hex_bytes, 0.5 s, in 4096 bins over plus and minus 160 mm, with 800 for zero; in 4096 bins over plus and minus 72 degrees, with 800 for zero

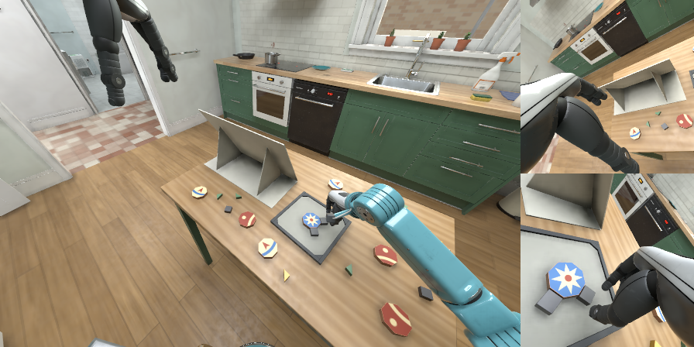R 231 483 331, 0 100 0, 3 0 100, 16, tips 15 25 125, 16 69 126, 6 43 70. L -169 72 284, 0 100 0, -19 0 -98, 96, tips 15 12 123, 21 -106 124, 4 -106 125. Base. Camera 541, 0 67 75, 100 0 0

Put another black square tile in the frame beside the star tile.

3AB3FD77B7FE80290CCF78008008008008008008037FC811800800800800800800000800800800800800800800800800800800800
